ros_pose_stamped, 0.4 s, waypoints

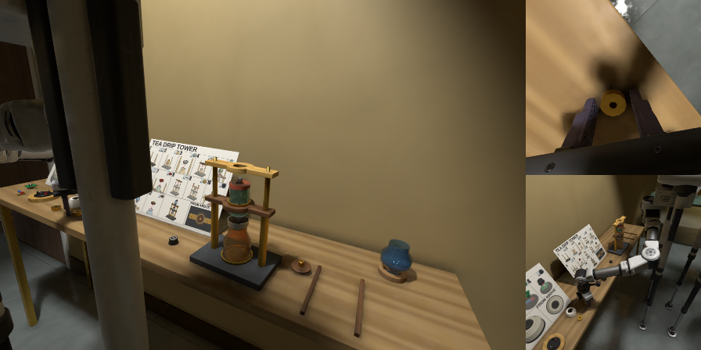R 529 495 15, 0 0 -100, -79 61 0, 41. Base. Camera -72 -369 432, 92 26 -28, 29 -96 6
pose: {position: {x: 0.5293, y: 0.4953, z: 0.0148}, orientation: {x: -0.441, y: 0.898, z: -0.001, w: 0.001}}
gripper: {position: 0.0412}
base: {forward: 0.0000, left: 0.0000, turn_left: 0.000}

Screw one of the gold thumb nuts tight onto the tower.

gripper: {position: 0.0162}
base: {forward: -0.0001, left: 0.0000, turn_left: 0.000}
